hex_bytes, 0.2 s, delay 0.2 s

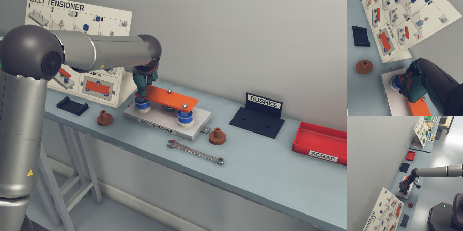R -133 684 929, 0 100 -1, -21 1 98, 2, tips 18 34 106, 18 59 107, 7 44 71, -10 40 63, -21 39 57. Base. Camera 1641, -4 64 77, 100 6 0

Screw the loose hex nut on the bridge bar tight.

7FE8048087FB802B68FFF8008008008008008008018017DD8017FF7ED7F87F37F6800800800
